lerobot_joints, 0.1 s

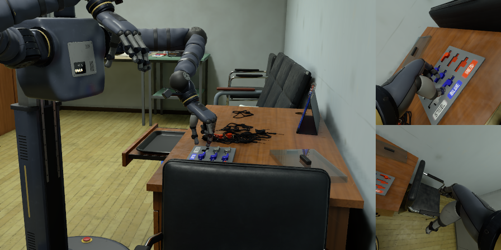R joints 113 63 -83 123 -98 90 -120, 471 -237 1116, 0 0 -100, 100 0 0, 96, tips 15 -12 123, 21 106 124, 4 106 125, -13 107 122, -28 104 102. L joints 94 38 -118 115 42 -60 90, 519 119 825, -2 2 -100, -99 11 2, 16, tips 15 -25 124, 15 -69 125, 6 -43 67, -10 -42 59, -21 -40 54. Torso joints 640. Base. Camera 1122 -1148 1234, -45 86 -24, 89 46 1
{"right_j1.pos": 113.4, "right_j2.pos": 62.6, "right_j3.pos": -82.5, "right_j4.pos": 122.6, "right_j5.pos": -97.7, "right_j6.pos": 89.5, "right_j7.pos": -120.3, "right_grip.pos": 100, "right_thumb_x.pos": 15.0, "right_thumb_y.pos": -12.0, "right_thumb_z.pos": 123.1, "right_index_x.pos": 21.1, "right_index_y.pos": 105.7, "right_index_z.pos": 124.2, "right_middle_x.pos": 4.0, "right_middle_y.pos": 106.2, "right_middle_z.pos": 125.3, "right_ring_x.pos": -12.5, "right_ring_y.pos": 106.7, "right_ring_z.pos": 121.6, "right_little_x.pos": -28.2, "right_little_y.pos": 104.4, "right_little_z.pos": 102.2, "left_j1.pos": 94.2, "left_j2.pos": 37.9, "left_j3.pos": -117.7, "left_j4.pos": 114.8, "left_j5.pos": 42.1, "left_j6.pos": -60.5, "left_j7.pos": 89.9, "left_grip.pos": 16, "left_thumb_x.pos": 14.7, "left_thumb_y.pos": -25.4, "left_thumb_z.pos": 124.4, "left_index_x.pos": 14.8, "left_index_y.pos": -68.8, "left_index_z.pos": 125.3, "left_middle_x.pos": 6.4, "left_middle_y.pos": -43.4, "left_middle_z.pos": 67.0, "left_ring_x.pos": -10.4, "left_ring_y.pos": -41.7, "left_ring_z.pos": 59.4, "left_little_x.pos": -21.5, "left_little_y.pos": -39.8, "left_little_z.pos": 54.2, "t1.pos": 640.4, "forward.pos": 0.0, "left.pos": 0.0, "turn_left.pos": 0.0}

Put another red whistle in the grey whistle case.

{"right_j1.pos": 113.8, "right_j2.pos": 62.3, "right_j3.pos": -82.3, "right_j4.pos": 122.2, "right_j5.pos": -97.3, "right_j6.pos": 89.9, "right_j7.pos": -120.4, "right_grip.pos": 100, "right_thumb_x.pos": 14.9, "right_thumb_y.pos": -11.9, "right_thumb_z.pos": 123.1, "right_index_x.pos": 21.1, "right_index_y.pos": 105.6, "right_index_z.pos": 124.3, "right_middle_x.pos": 3.9, "right_middle_y.pos": 106.2, "right_middle_z.pos": 125.3, "right_ring_x.pos": -12.6, "right_ring_y.pos": 106.7, "right_ring_z.pos": 121.6, "right_little_x.pos": -28.2, "right_little_y.pos": 104.3, "right_little_z.pos": 102.2, "left_j1.pos": 96.1, "left_j2.pos": 42.7, "left_j3.pos": -117.8, "left_j4.pos": 118.0, "left_j5.pos": 42.9, "left_j6.pos": -63.9, "left_j7.pos": 92.5, "left_grip.pos": 16, "left_thumb_x.pos": 14.8, "left_thumb_y.pos": -25.7, "left_thumb_z.pos": 124.5, "left_index_x.pos": 15.0, "left_index_y.pos": -69.0, "left_index_z.pos": 125.7, "left_middle_x.pos": 6.4, "left_middle_y.pos": -42.0, "left_middle_z.pos": 71.2, "left_ring_x.pos": -10.4, "left_ring_y.pos": -40.9, "left_ring_z.pos": 63.7, "left_little_x.pos": -21.5, "left_little_y.pos": -39.9, "left_little_z.pos": 57.3, "t1.pos": 637.9, "forward.pos": 0.2, "left.pos": 0.0, "turn_left.pos": 0.0}
